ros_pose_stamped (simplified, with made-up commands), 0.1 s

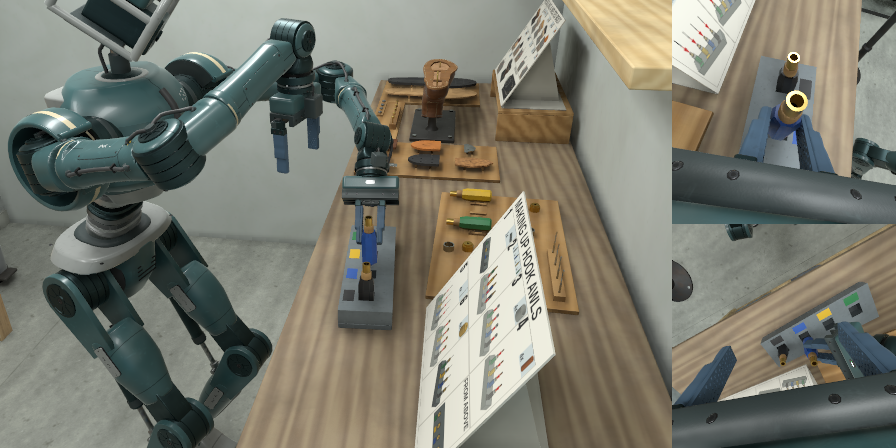R 417 2 1114, 0 0 -100, 0 100 0, 110. L 540 44 940, 23 -66 -72, -95 -30 -3, 28. Base. Camera 938 -950 1565, -37 79 -48, 91 42 -2
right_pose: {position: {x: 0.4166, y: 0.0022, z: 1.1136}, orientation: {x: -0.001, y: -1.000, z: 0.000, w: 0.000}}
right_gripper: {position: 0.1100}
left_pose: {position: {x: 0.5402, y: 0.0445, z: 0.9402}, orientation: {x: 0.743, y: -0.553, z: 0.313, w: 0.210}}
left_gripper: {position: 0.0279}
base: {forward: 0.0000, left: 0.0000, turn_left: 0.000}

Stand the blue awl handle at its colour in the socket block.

right_pose: {position: {x: 0.4165, y: 0.0023, z: 1.1140}, orientation: {x: -0.001, y: -1.000, z: 0.000, w: 0.000}}
left_pose: {position: {x: 0.5392, y: 0.0398, z: 0.9341}, orientation: {x: 0.750, y: -0.540, z: 0.312, w: 0.222}}
left_gripper: {position: 0.0171}
base: {forward: -0.0002, left: -0.0002, turn_left: 0.000}
